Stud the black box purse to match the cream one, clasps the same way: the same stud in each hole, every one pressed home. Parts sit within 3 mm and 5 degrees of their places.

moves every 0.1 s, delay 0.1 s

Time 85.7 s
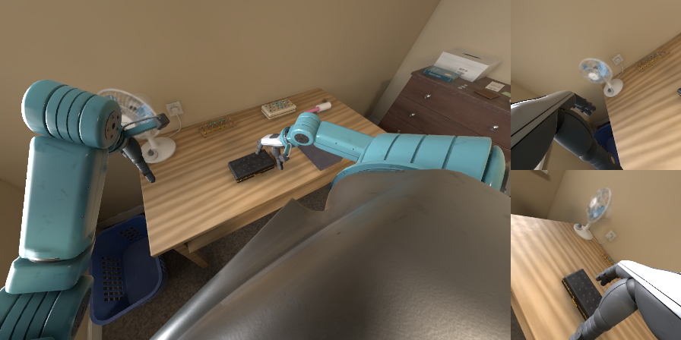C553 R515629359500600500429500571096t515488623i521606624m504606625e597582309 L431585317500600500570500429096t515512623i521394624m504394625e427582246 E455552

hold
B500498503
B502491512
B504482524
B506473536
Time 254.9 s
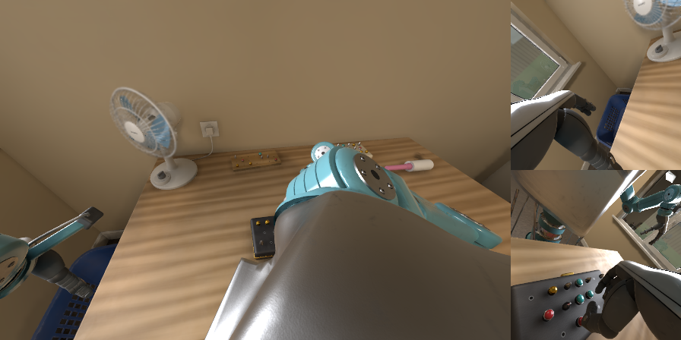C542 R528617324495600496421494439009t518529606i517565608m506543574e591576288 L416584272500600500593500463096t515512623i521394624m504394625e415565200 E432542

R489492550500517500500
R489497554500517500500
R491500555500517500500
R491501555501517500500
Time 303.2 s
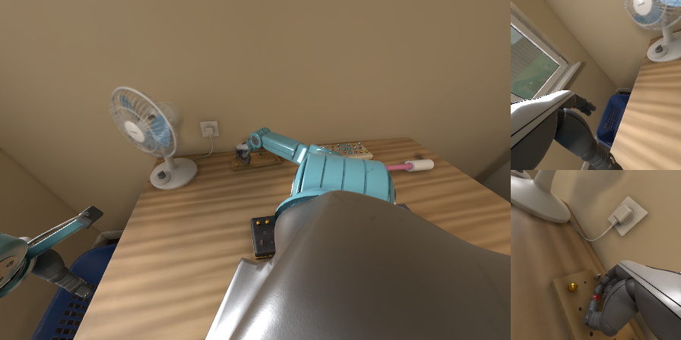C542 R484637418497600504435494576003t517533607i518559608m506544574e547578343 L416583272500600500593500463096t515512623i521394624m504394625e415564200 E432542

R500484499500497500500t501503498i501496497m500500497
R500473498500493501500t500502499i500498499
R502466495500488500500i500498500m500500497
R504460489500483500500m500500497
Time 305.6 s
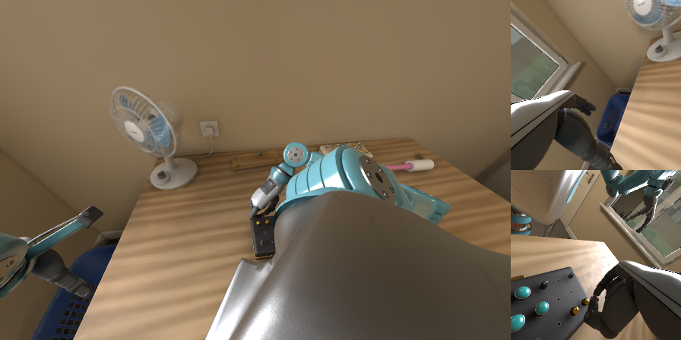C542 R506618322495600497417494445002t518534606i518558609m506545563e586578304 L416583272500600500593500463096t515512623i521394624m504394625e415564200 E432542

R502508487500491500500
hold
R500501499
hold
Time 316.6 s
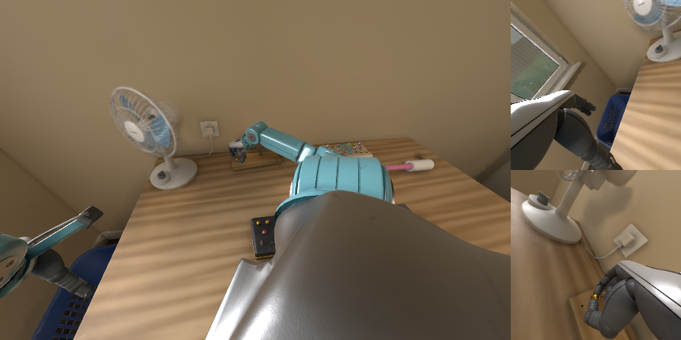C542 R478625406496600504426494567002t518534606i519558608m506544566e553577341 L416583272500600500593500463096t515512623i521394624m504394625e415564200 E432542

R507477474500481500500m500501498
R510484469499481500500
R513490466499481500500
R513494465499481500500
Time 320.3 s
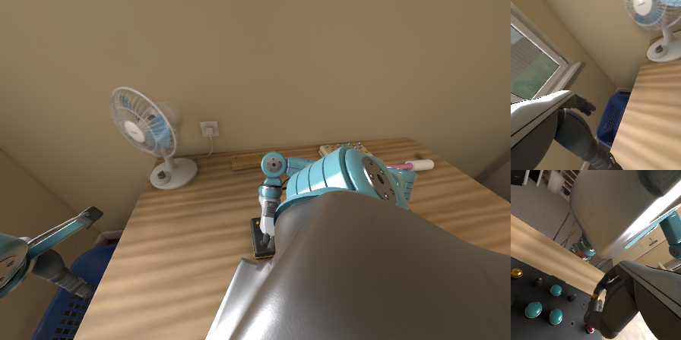C542 R511622307499600494483494402002t518534606i519558608m506545563e580576319 L416583272500600500593500463096t515512623i521394624m504394625e415564200 E432542

R500506500
R500505501
R500504501
hold
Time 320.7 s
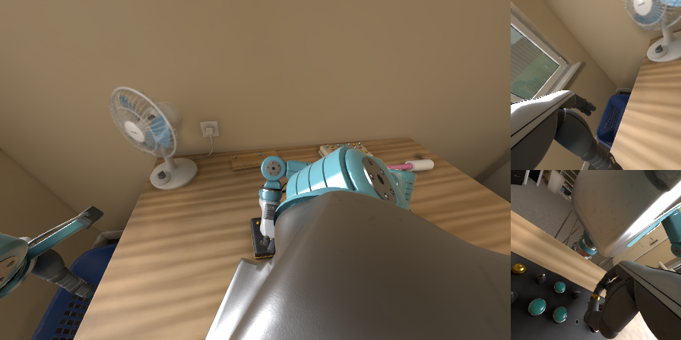C542 R511625308499600494483494402002t518534606i519558608m506545563e580576319 L416583272500600500593500463096t515512623i521394624m504394625e415564200 E432542

hold
hold
R500501500
R500503500
R501504500
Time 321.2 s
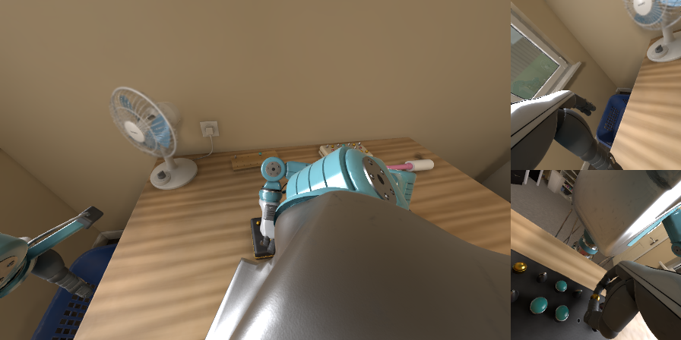C542 R512626308499600494483494402002t518534606i519558608m506545563e580576318 L416583272500600500593500463096t515512623i521394624m504394625e415564200 E432542

R501504500
hold
hold
hold
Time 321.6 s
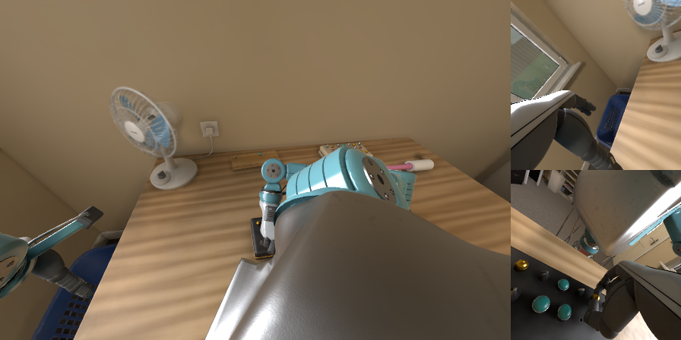C542 R512627308499600494483494402002t518534606i519558608m506545563e580577318 L416583272500600500593500463096t515512623i521394624m504394625e415564200 E432542

R500504500
R500507501
R499506501
R499502501
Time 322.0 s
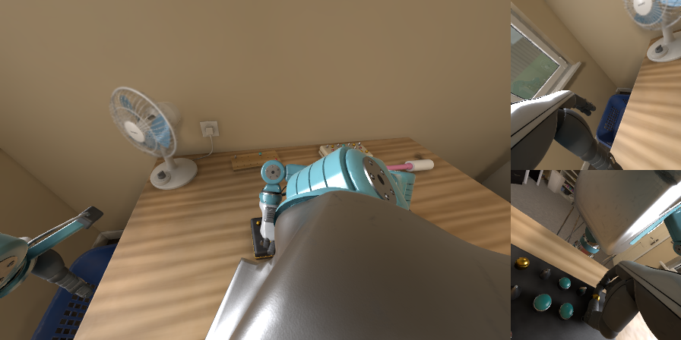C542 R512628308499600494483494402002t518534606i519558608m506545563e580577318 L416583272500600500593500463096t515512623i521394624m504394625e415564200 E432542

R499499500
R499497500
R500497500
hold
hold
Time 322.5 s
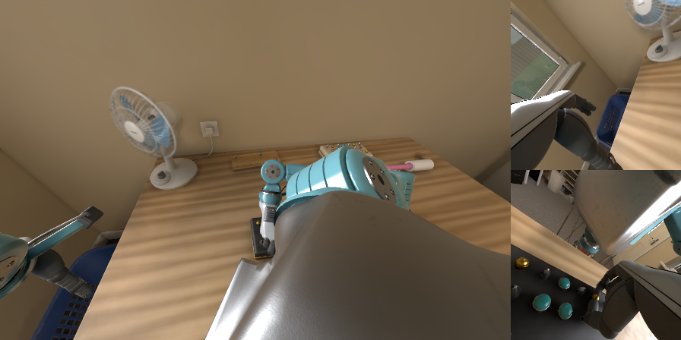C542 R512628308499600494483494402002t518534606i519558608m506545563e580577318 L416583272500600500593500463096t515512623i521394624m504394625e415564200 E432542

hold
Rt500503499i500497499
Rt501500500i500499500
Rt500499500i500501500
Rt500498500i500502500
Rt500497500i500503499
Rt500496501i500503500
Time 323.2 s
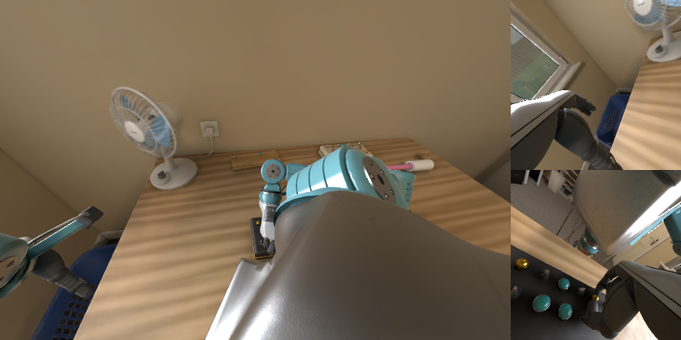C542 R512627308499600494483494402005t518532606i518560609m506545563e580577318 L416583272500600500593500463096t515512623i521394624m504394625e415564200 E432542

Rt500497500i500505500m500499504
Ri499503500m500498507
Rm500499508
Rm500500506
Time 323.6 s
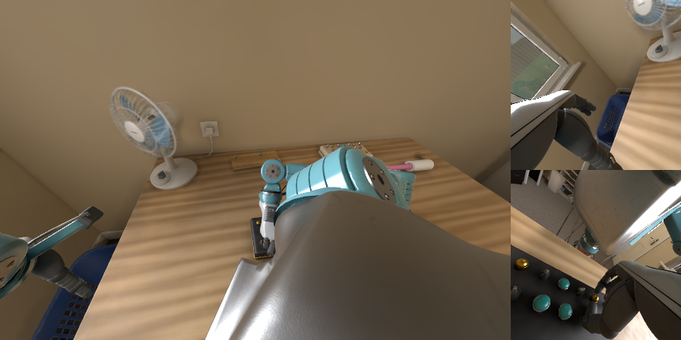C542 R512627308499600494483494402010t518529606i518564608m506543568e580577318 L416583272500600500593500463096t515512623i521394624m504394625e415564200 E432542

R500498500m500501504
R500494500m500501503
R500489500
R500484500m500500501
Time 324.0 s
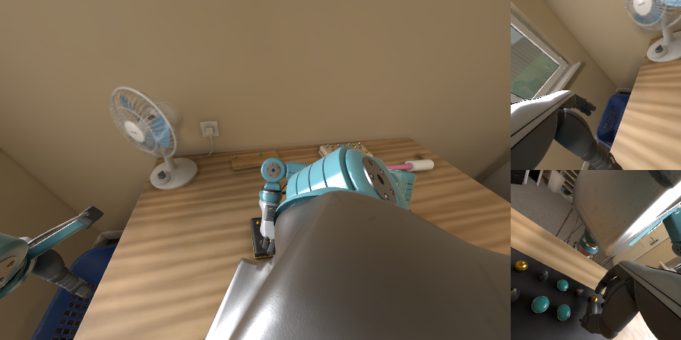C542 R512626308499600494483494402010t518529606i517565608m506544573e580577318 L416583272500600500593500463096t515512623i521394624m504394625e415564200 E432542

R499481504500503500500
R497480511500507500500
R494482519500512500500
R491486527500516500500
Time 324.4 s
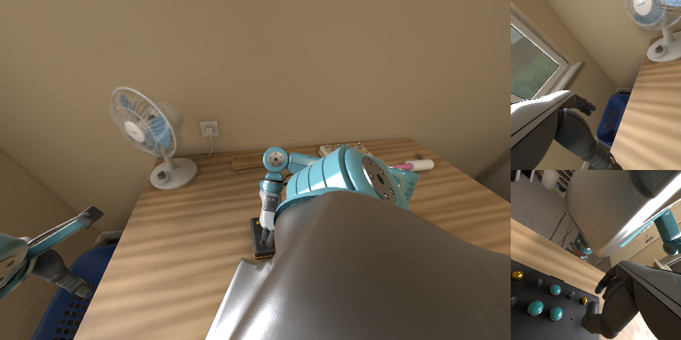C542 R511618311498600494477494403010t518529606i517565608m506544574e581575319 L416583272500600500593500463096t515512623i521394624m504394625e415564200 E432542

R489490533500518500500
R488493536500519500500
R489496537500520500500
R489498538500519500500
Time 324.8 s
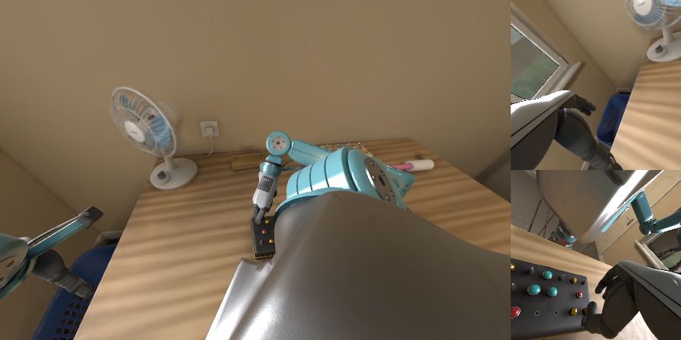C542 R506614324497600494452494413010t518529606i517565608m506544574e579576321 L416583272500600500593500463096t515512623i521394624m504394625e415564200 E432542

R489500539501519500500
R488502541501519500500
R488502541501519500500
R488502541500519500500
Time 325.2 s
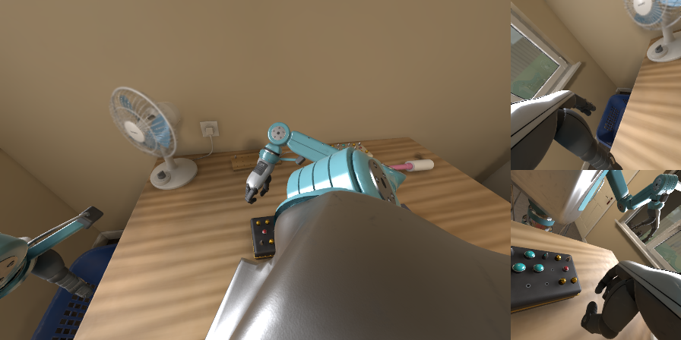C542 R501614341496600495430494429010t518529606i517565608m506544574e576577324 L416583272500600500593500463096t515512623i521394624m504394625e415564200 E432542

R488501540501519500500
R488501539501519500500e492496511
R488500538501520500500
R489499538501520500500
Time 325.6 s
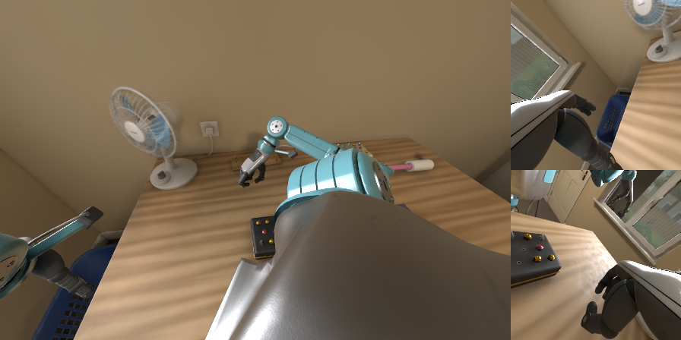C542 R496614358495600496413494452010t518529606i517565608m506544574e572576329 L416583272500600500593500463096t515512623i521394624m504394625e415564200 E432542

R489500538501519500500
R488501537501519500500
R487502537501519500500
R488502538501519500500
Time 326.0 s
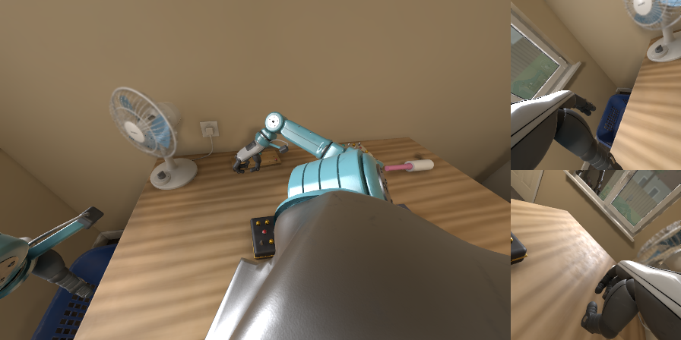C542 R491615374495600498403494478010t518529606i517565608m506544574e567575334 L416584272500600500593500463096t515512623i521394624m504394625e415565200 E432542

R488501540501519501500
R488501541501519501500
R488502541500519500500e485488516
R487502540500519500500
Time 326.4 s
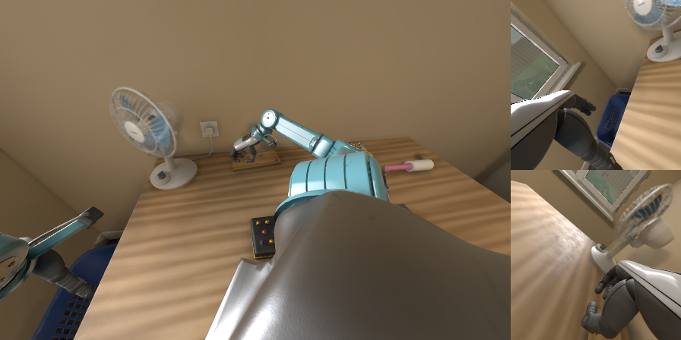C542 R486615391494600500400494505010t518529606i517565608m506544574e561573339 L416584272500600500593500463096t515512623i521394624m504394625e415565200 E432542

R487503540501520500500
R487505539501520500500
R488509537501519500500
R488514534501519500500
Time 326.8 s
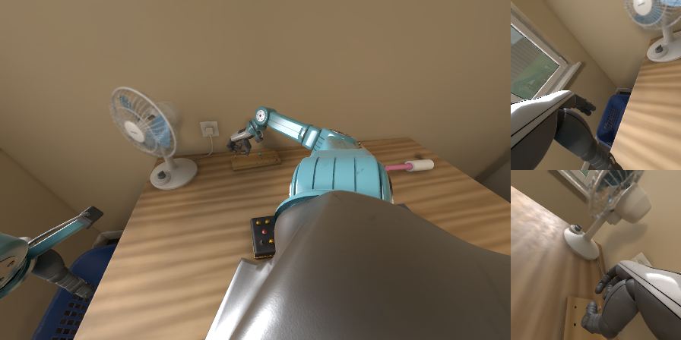C542 R480617408495600501406494533010t518529606i517565608m506544574e553567346 L416583272500600500593500463096t515512623i521394624m504394625e415564200 E432542

R490518529501519500500
R492520524501519500500
R494520519501519500500
R495518515501519500500
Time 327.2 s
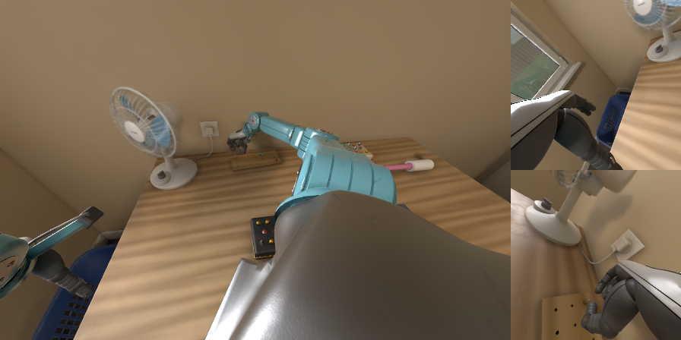C542 R477624419495600503418495558010t518529606i517565608m506544574e544568349 L416583272500600500593500463096t515512623i521394624m504394625e415564200 E432542

R496515511501517500500
R497513508501514500500
R497509505501509500500
R498505502
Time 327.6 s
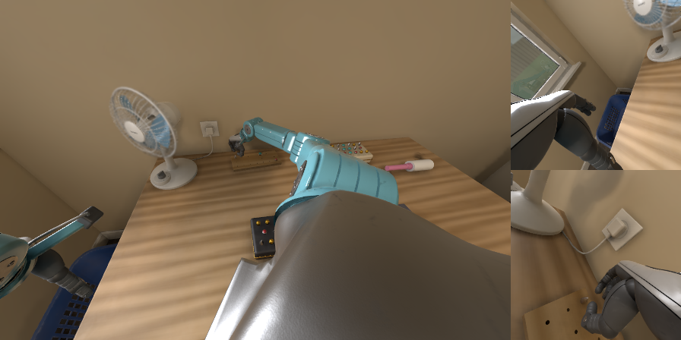C542 R476630424496600505434494575010t518529606i517565608m506544574e539571349 L416583272500600500593500463096t515512623i521394624m504394625e415564200 E432542

hold
hold
R498507499
R496513498
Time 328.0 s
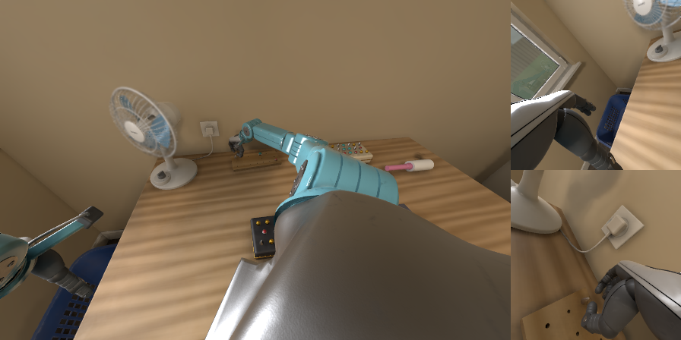C542 R475631424496600505435494576010t518529606i517565608m506544574e538572349 L416583272500600500593500463096t515512623i521394624m504394625e415564200 E432542

R497515498
R499513499
R500509500
R500507500
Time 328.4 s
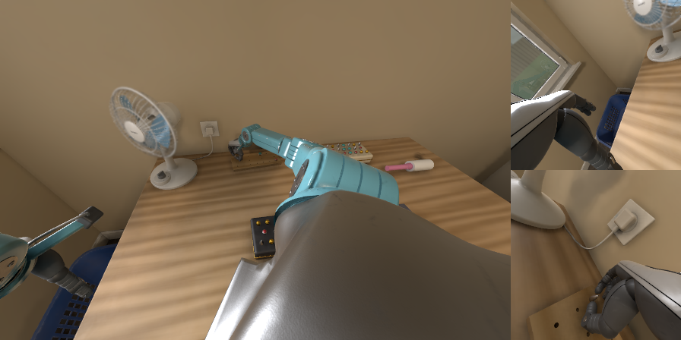C542 R474636424496600505435494576010t518529606i517565608m506544574e535575348 L416583272500600500593500463096t515512623i521394624m504394625e415564200 E432542

hold
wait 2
Rt500505501i501494500
hold
Ri501494499
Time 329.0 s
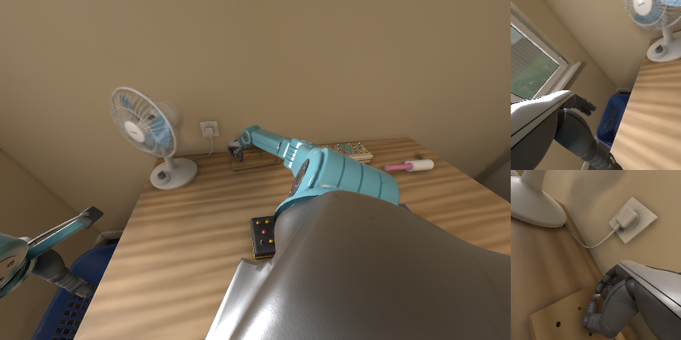C542 R474637424496600505435494575009t518530606i518563608m506544574e534575348 L416583272500600500593500463096t515512623i521394624m504394625e415564200 E432542

Rt500502500i500494499
Ri500495500
Rt500498499i500499499
Rt500501499i500498498m500500498
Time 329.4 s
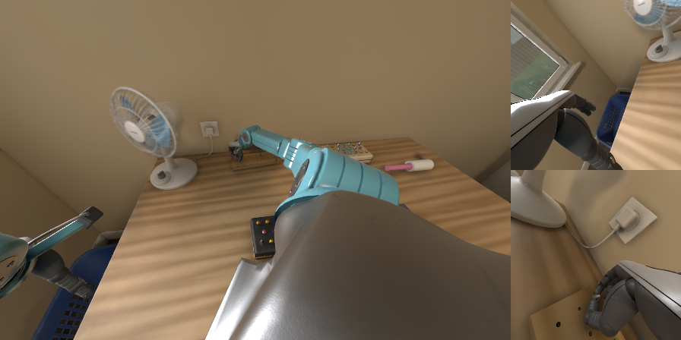C542 R474637424496600505435494575002t518533606i518557608m506544574e534575348 L416583272500600500593500463096t515512623i521394624m504394625e415564200 E432542

Rt501504498i501496497m500500497
R500498499m500500497
R500492499t500504499i501494498m500500497
R499483499500498500500t500504499m500500497
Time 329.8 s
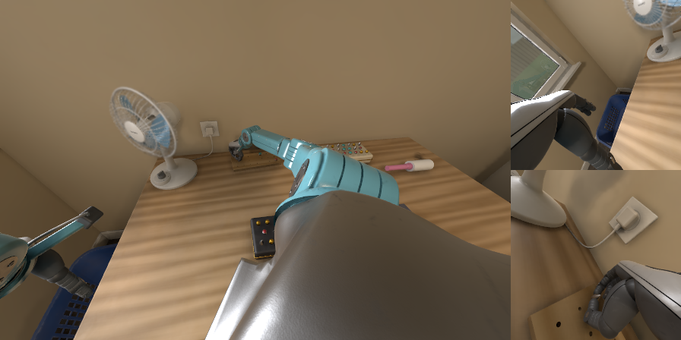C542 R474637424496600505435494576001t518534605i519557607m507544571e535575348 L416583272500600500593500463096t515512623i521394624m504394625e415564200 E432542

R500476499500493500500m500500497
R501468496499488500500t500505498i501494497m500500497
R503461491499484500500
R506463482500483500500m500500497
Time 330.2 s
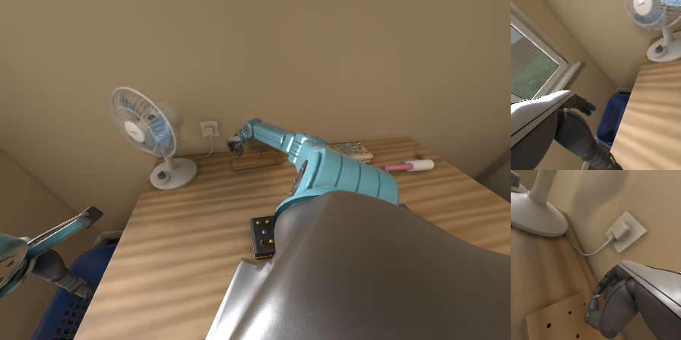C542 R474628423496600504428494569001t518534606i518556608m507544568e538571349 L416583272500600500593500463096t515512623i521394624m504394625e415564200 E432542

R509473470500483500500e531492494
R511483461499483500500m500500497e531509486
R515492455499482500500e531518480
R517498450499481500500
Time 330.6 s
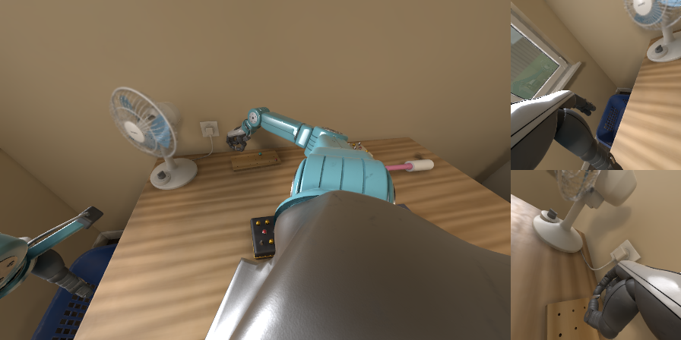C542 R477616412495600504413494550001t518534606i518556608m507544564e550567347 L416584272500600500593500463096t515512623i521394624m504394625e415565200 E432542

R519500448499481500500m500501499
R521500448499481500500
R520500448499481500500
R519500448499481500500
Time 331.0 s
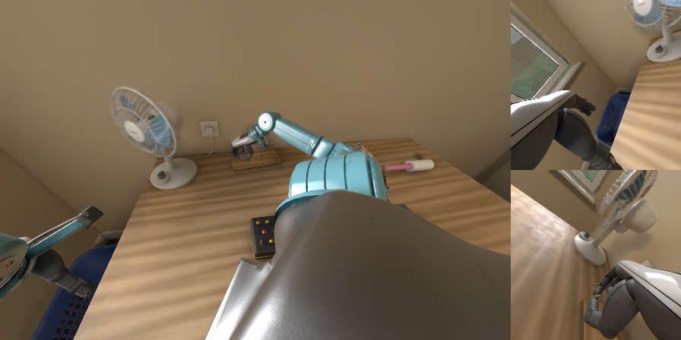C542 R485615391494600502403494524001t518534606i518556608m507545563e563575337 L416583272500600500593500463096t515512623i521394624m504394625e415564200 E432542

R520499448499481500500
R521499447499481500500
R521500447499480499500
R520501448499480499500
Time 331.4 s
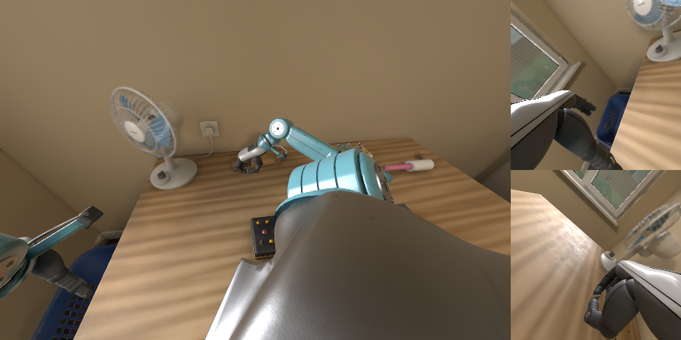C542 R493614369494600501400494497001t518534606i518556608m507545563e573579325 L416583272500600500593500463096t515512623i521394624m504394625e415564200 E432542

R518500449499481500500
R518499450499481500500
R519501452499481500500
R521504453499481500500
